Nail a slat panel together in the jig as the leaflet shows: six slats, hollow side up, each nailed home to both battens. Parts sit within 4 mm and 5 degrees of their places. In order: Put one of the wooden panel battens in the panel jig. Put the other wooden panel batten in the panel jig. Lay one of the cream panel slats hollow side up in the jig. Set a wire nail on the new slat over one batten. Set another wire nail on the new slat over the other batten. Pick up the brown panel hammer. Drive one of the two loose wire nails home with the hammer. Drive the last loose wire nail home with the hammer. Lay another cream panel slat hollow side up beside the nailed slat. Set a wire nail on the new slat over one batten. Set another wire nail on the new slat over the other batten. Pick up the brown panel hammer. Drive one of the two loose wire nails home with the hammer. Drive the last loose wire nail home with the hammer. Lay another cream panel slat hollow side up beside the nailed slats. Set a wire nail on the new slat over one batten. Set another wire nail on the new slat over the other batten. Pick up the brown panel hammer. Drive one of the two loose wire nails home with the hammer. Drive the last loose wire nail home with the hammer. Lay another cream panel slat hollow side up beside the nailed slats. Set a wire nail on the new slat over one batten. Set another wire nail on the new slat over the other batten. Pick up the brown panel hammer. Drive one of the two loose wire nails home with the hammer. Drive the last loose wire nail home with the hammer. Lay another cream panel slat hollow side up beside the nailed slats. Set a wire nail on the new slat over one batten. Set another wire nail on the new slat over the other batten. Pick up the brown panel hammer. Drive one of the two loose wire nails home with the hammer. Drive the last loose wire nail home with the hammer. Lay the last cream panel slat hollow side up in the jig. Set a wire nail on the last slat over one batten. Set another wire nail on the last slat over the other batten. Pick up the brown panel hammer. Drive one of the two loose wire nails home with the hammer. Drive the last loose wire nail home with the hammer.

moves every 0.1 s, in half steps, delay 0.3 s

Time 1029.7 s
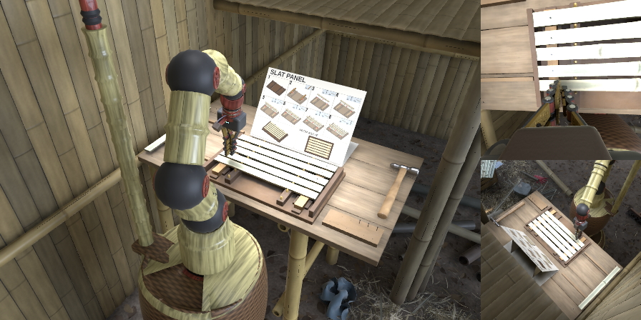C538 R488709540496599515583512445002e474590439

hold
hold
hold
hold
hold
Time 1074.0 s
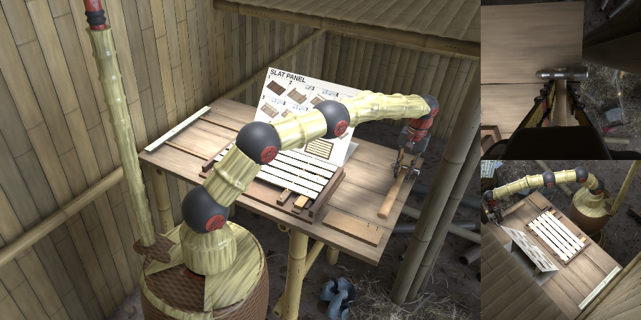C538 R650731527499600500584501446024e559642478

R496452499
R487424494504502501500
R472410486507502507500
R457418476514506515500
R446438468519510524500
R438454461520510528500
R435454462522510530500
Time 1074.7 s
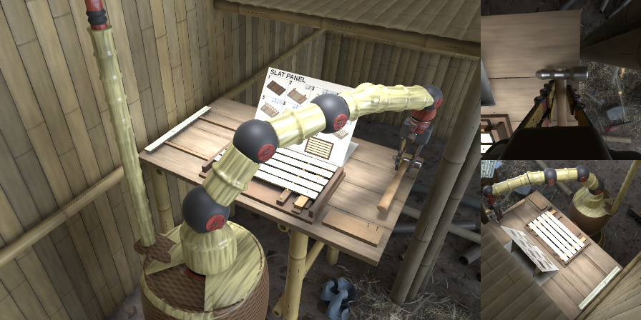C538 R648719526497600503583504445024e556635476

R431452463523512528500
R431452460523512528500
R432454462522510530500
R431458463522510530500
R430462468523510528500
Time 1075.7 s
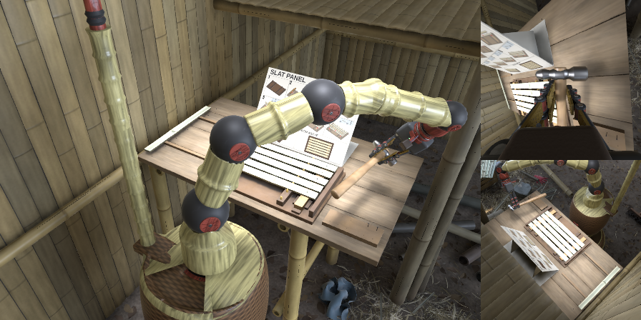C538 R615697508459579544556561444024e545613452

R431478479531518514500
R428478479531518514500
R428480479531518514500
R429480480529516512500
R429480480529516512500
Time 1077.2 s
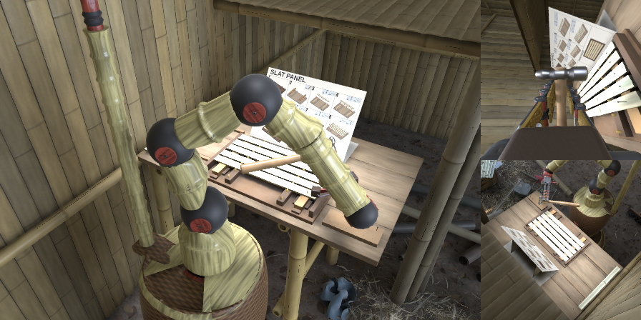C538 R561683492483504598510599498024e506600430

R464488490516508506500
R483492495
hold
R499496499
Re473520506
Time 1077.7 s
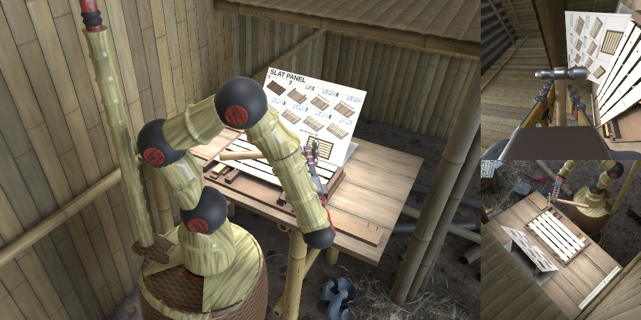C538 R546680487497481598502598519024e499601428

hold
hold
hold
hold
hold
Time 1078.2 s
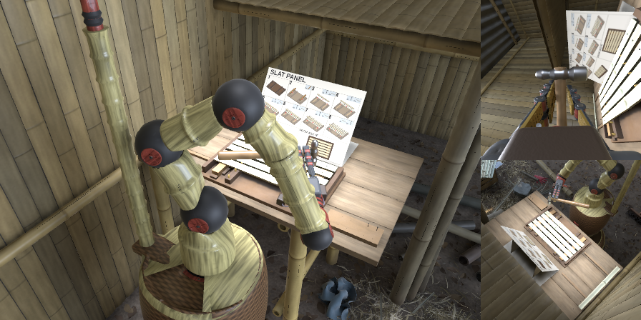C538 R546680487497481598502598519024e497602429

Re487512502
R499496499
Re492510501
hold
hold
R496496496503500500500
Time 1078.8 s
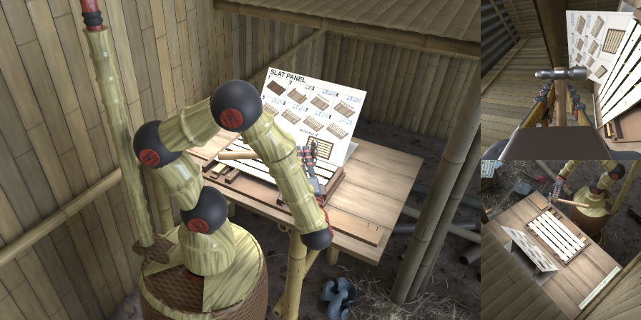C538 R546680487497481598502598519024e496603429

R494518498500500500500
R497628516472500499500
R500708530450502499500
R499550507487500502500e508516499
R497358476530500502500
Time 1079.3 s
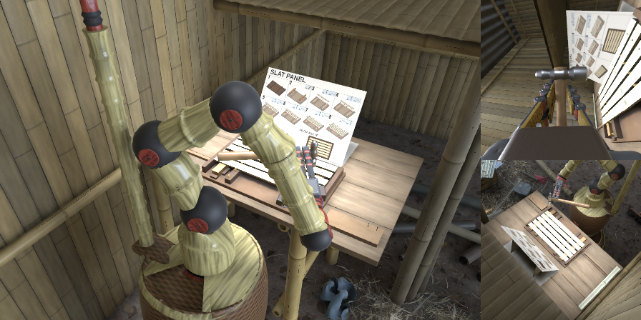C538 R545681487497481598502598519024e497604429

R494450489503500500500
R491632519470500498500
R501542508499500501500e521526500
R503360479533500502500
R495448490504500498500
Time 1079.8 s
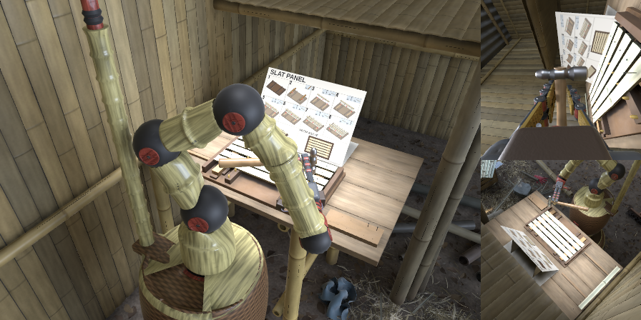C538 R545691488497492600503600508024e498605428

R488630519467500498500
R499542507497500503500
R501340474538500502500
R494316468538498499500e434446506
R488416484
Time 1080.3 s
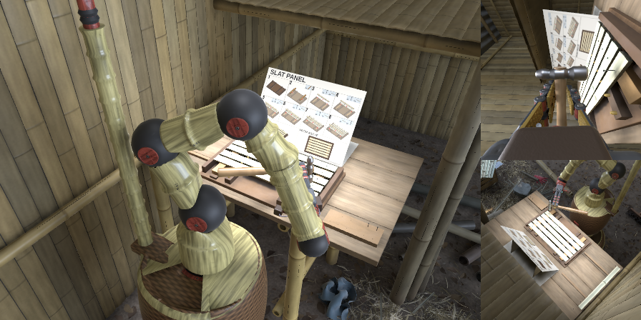C538 R544703490497498600503600502023e503610428

hold
hold
hold
hold
hold
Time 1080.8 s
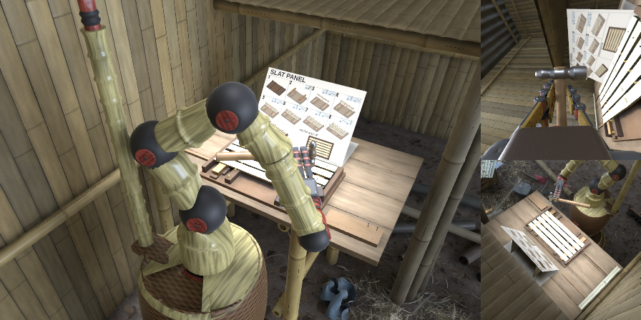C538 R544680486497480598502598520024e496604429

hold
hold
R503630521466502499500
R504720535445502499500
R499562510486500501500
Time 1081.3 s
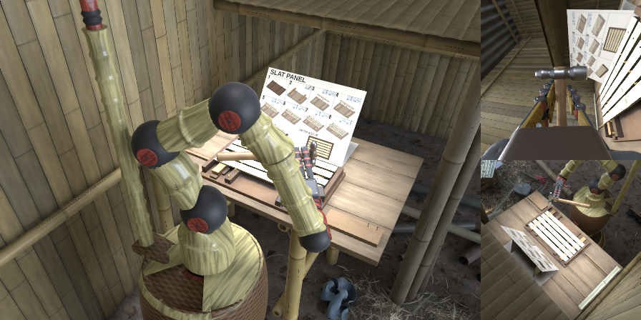C538 R544680486497479598502598521024e496604429

R497360479528500501500e444458506
R494452489501500499500
R490632518467500498500
R499544507497500503500
R502362480533500502500
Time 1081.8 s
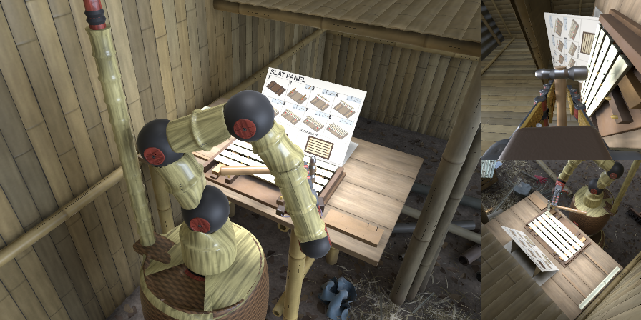C538 R546691488498490599502599510023e498606428

R496450489503500500500
R488630516467498498500
R496542507499500501500e518528500
R502360480533500502500
R496450489503500500500
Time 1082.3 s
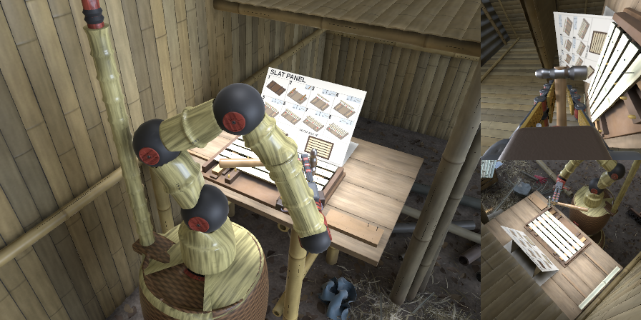C538 R546689488498489599503599511023e498605428

R491630516470500498500
R498540506499500501500
R500360479533500502500
R495450490503500500500
R490630518470500498500
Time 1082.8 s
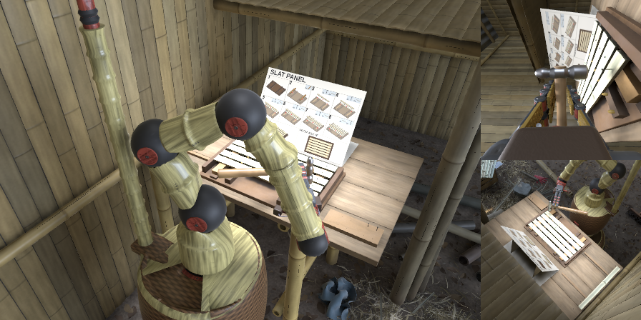C538 R544704490497500600503600500023e503610428

R498540506497500500500e517526499
R501358477533500502500
R495450490504500501500
R490630518469500499500
R498538506496500502500
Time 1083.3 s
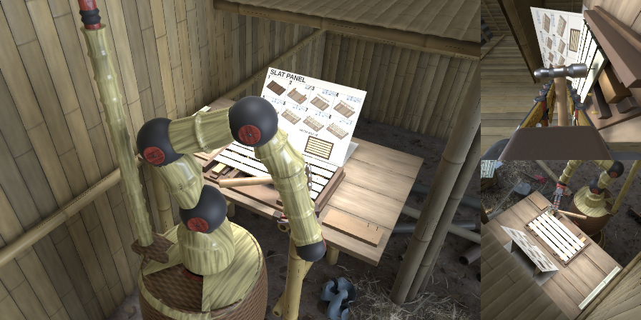C538 R544704491498496600503600504023e504611428

R501334474537500501500
R495314469535498499500e427442507
R488414484
hold
hold
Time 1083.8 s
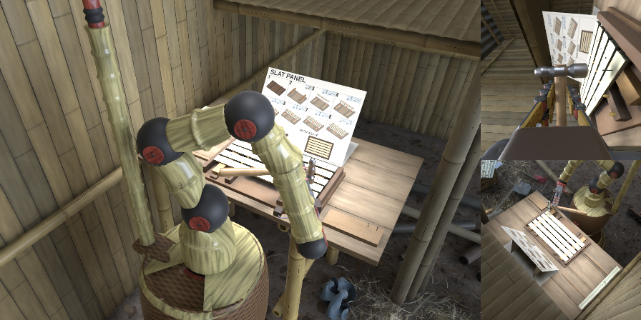C538 R544699490498493600502600507023e499606428

R500492497
hold
hold
hold
hold
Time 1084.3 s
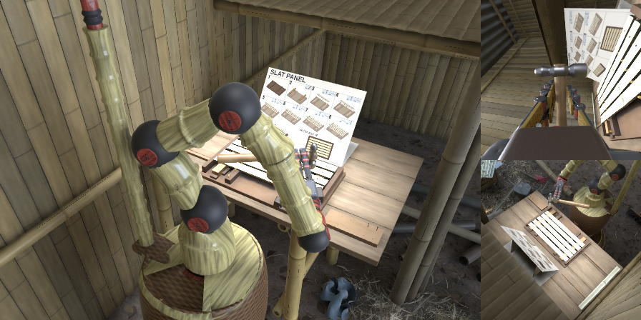C538 R544682487497481598502598519023e496604429

R500496503500500500500
R502518507493502499500
R503630521466502499500
R502710528449502500500
R498552506487500502500
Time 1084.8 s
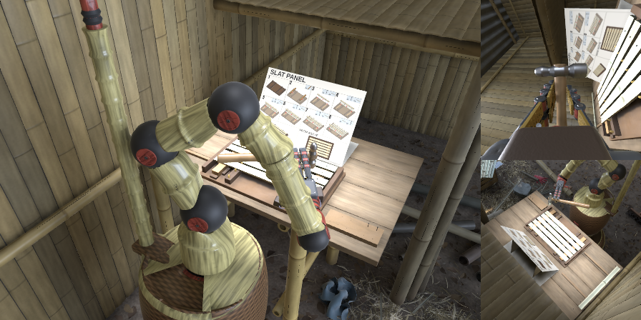C538 R544682487497482598502598518023e495604429

R497360479530500502500e444460506
R495452490503500500500e470476500
R491632516470500498500
R500542506499500501500
R502358480533500502500e449464506
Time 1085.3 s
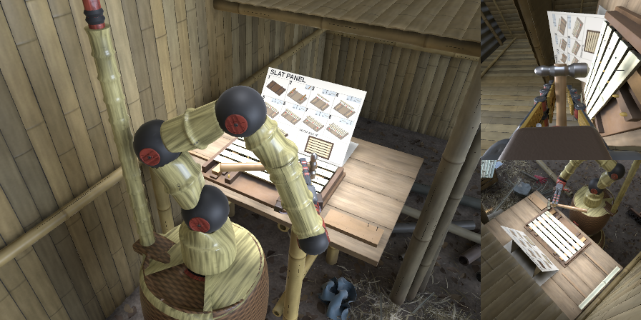C538 R544690488498491600502600509023e498606429

R498450490503500500500
R490630515467500498500
R498542506496500502500
R502358480533500502500
R498450490503500500500
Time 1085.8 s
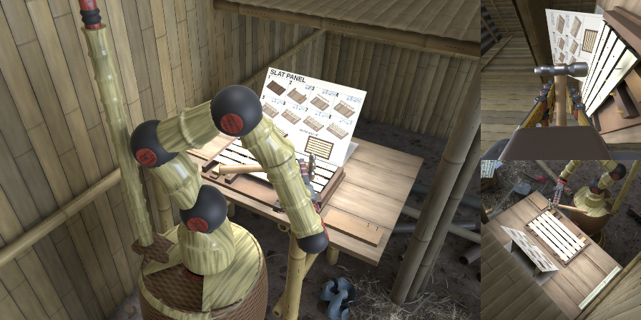C538 R543700490497498600503600502023e497606429

R491630516469500496500
R498540506499500501500e518528500
R502358480533500502500
R496450489503500500500
R491630516469500496500
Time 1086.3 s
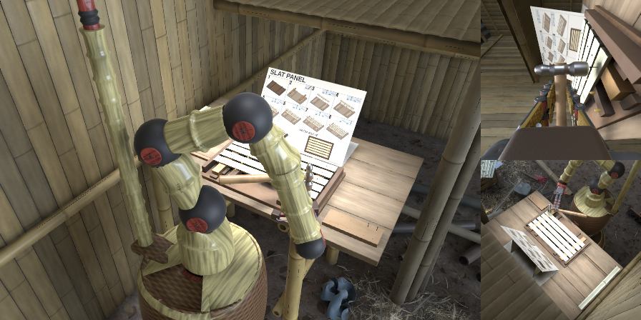C538 R543709491497501600504600499024e503610428

R499540507499500501500
R502360480533500502500
R499450489503500500500
R492630515467500498500
R498540506496500502500e516528500
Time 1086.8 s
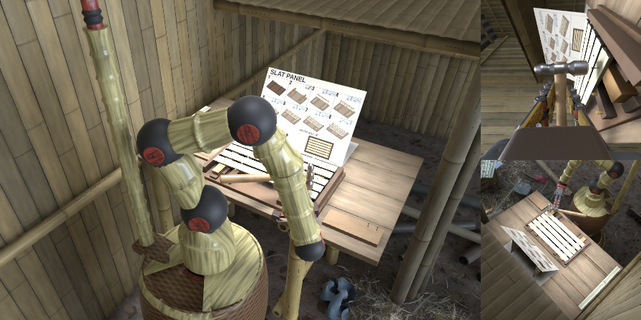C538 R544700490498494600502600506023e504612428

R502360480533500502500
R495452490503500500500
R491628516469500496500
R498538506497500500500
R503358479531500501500
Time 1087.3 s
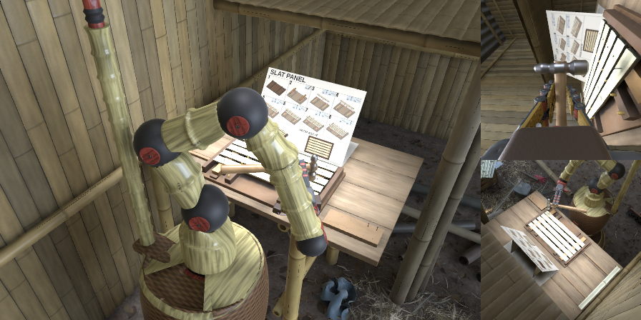C538 R543691489498490600502600510023e499607428

R499450489501500501500
R491628516469500499500
R498538506499500501500e513528501
R500358479531500501500
R496450489503500500500
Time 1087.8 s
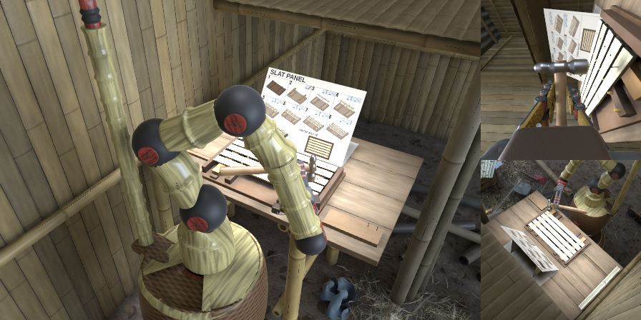C538 R542701490497499600503600502023e499606428

R492626515469500496500
R499538504499500502500
R503356479533500502500
R498448490504500501500
R492626515469500496500
